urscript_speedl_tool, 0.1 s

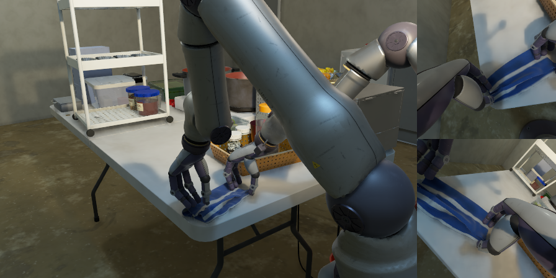R 83 464 932, 0 100 1, -78 0 63, 44, tips 16 21 137, 25 82 138, 5 82 137, -15 82 134. L -33 427 799, 28 95 -14, 74 -30 -60, 17, tips 17 -35 137, 24 -68 138, 5 -68 138, -13 -68 134. Camera 481, -1 32 95, 100 3 0

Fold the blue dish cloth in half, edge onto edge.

speedl(in_tool([0.000, 0.000, 0.000, 0.00, 0.00, 0.00]), a=5) # right
rq_move(147) # right
set_thumb([0.000, 0.000, 0.000]) # right
set_index([0.000, 0.000, 0.000]) # right
set_middle([0.000, 0.000, 0.000]) # right
set_ring([0.000, 0.000, 0.000]) # right
speedl(in_tool([0.000, 0.000, 0.000, 0.00, 0.00, 0.00]), a=5) # left
rq_move(215) # left
set_thumb([0.000, 0.000, 0.000]) # left
set_index([0.000, 0.000, 0.000]) # left
set_middle([0.000, 0.000, 0.000]) # left
set_ring([0.000, 0.000, 0.000]) # left
